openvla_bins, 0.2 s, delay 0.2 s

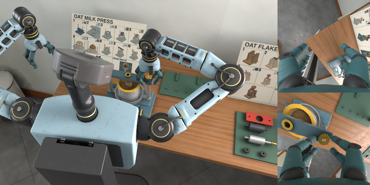R 44 -57 1086, 1 59 81, 99 -9 6, 36, tips 18 -26 131, 19 26 131, -19 26 131, -19 -26 131. L -441 -157 1146, 2 60 80, 71 -57 42, 84, tips 18 50 131, 19 -50 131, -19 -50 131, -19 50 131. Base. Camera 1083, -2 -60 -80

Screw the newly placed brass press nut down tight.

132 124 131 126 74 57 82 128 128 128 128 128 128 128 128 128 128 128 128 128 128 128 128 128 128 191 128 128 128 128 128 128 128 128 128 128 128 128 128 128 128
